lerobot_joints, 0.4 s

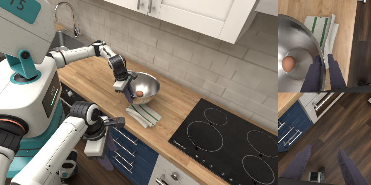R joints 135 61 -109 129 -75 87 -105, 386 -239 198, 27 0 -96, -17 -99 -5, 64. L joints 91 35 -76 109 76 -99 -140, 499 129 149, 35 1 -94, -48 -86 -19, 17. Torso joints 393. Camera 388 -558 795, 16 75 -64, 99 -12 11
{"right_j1.pos": 134.7, "right_j2.pos": 61.0, "right_j3.pos": -109.2, "right_j4.pos": 128.8, "right_j5.pos": -75.4, "right_j6.pos": 86.5, "right_j7.pos": -105.1, "right_grip.pos": 50, "left_j1.pos": 91.3, "left_j2.pos": 34.7, "left_j3.pos": -75.8, "left_j4.pos": 109.4, "left_j5.pos": 75.6, "left_j6.pos": -98.6, "left_j7.pos": -139.6, "left_grip.pos": 13, "t1.pos": 393.1}

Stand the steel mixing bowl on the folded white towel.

{"right_j1.pos": 134.7, "right_j2.pos": 61.1, "right_j3.pos": -109.1, "right_j4.pos": 128.8, "right_j5.pos": -75.3, "right_j6.pos": 86.5, "right_j7.pos": -105.1, "right_grip.pos": 50, "left_j1.pos": 90.5, "left_j2.pos": 26.4, "left_j3.pos": -77.7, "left_j4.pos": 101.1, "left_j5.pos": 72.4, "left_j6.pos": -94.8, "left_j7.pos": -146.6, "left_grip.pos": 0, "t1.pos": 393.3}
